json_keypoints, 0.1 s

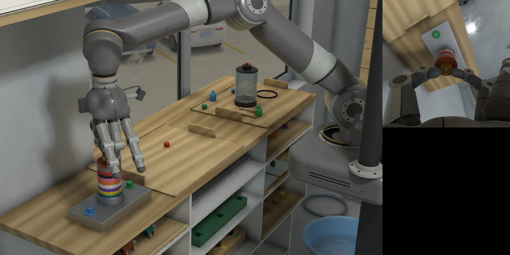R 452 538 153, 0 0 -100, -89 45 0, 22, tips 0 -25 158, 30 124 157, 0 21 160, -30 124 157. Base. Camera -487 1555 812, 52 -76 -39, -82 -57 1
{"arm": {"points": [452.4, 537.8, 273.0, 470.9, 528.6, 152.9, 433.1, 547.5, 153.0], "thumb": [0.0, -24.7, 158.5], "index": [30.3, 124.3, 157.3], "middle": [0.0, 20.8, 160.1], "ring": [-30.3, 124.2, 157.4]}, "base": [0.0, 0.0, 0.000]}

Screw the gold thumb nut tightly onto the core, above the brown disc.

{"arm": {"points": [452.0, 538.4, 272.6, 469.0, 529.9, 152.6, 434.1, 547.3, 152.7], "thumb": [0.0, -23.3, 157.0], "index": [30.3, 123.0, 158.5], "middle": [0.0, 16.8, 158.7], "ring": [-30.3, 122.6, 158.5]}}
